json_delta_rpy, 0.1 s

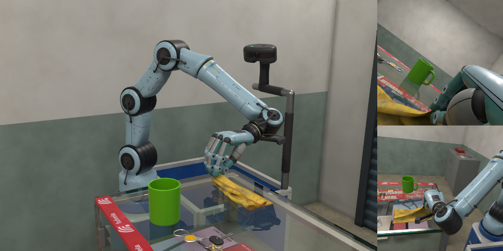R 209 543 952, 58 8 -81, 80 10 59, 0, tips 18 47 149, 26 63 150, 5 59 150, -15 58 145, -32 60 130. Camera 804 1465 1370, -46 -85 -25, -88 48 0

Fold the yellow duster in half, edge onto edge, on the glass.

{"arm": {"position": {"x": 7.2, "y": 1.9, "z": 7.3}, "rotation": {"roll": -0.3, "pitch": 2.0, "yaw": 0.6}}}
